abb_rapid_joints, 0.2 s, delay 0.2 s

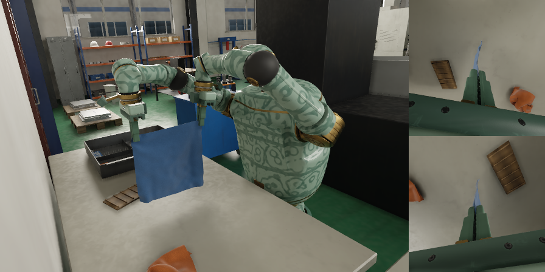R joints 136 5 -115 48 -97 123 -5, 617 -96 291, 0 -6 -100, 0 -100 6, 2. L joints 146 -2 -90 95 155 -101 126, 364 -97 292, 14 -5 -99, 1 100 -5, 2. Torso joints 212. Base. Camera 849 753 570, -48 -82 -32, -85 52 -7
T_ROB_R: MoveAbsJ [136.4,4.8,-115.1,47.8,-97.3,122.6,-4.7], vmax, fine, tool0;
T_ROB_R: g_MoveTo 2.0;
T_ROB_L: MoveAbsJ [146.4,-1.6,-89.7,94.7,154.8,-100.7,126.5], vmax, fine, tool0;
T_ROB_L: g_MoveTo 2.0;
Set_torso [212.0];
Set_base [0.0,0.0,0.0];

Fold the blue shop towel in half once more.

T_ROB_R: g_MoveTo 0.0;
T_ROB_L: g_MoveTo 0.0;
Set_base [0.0,-0.1,0.0];
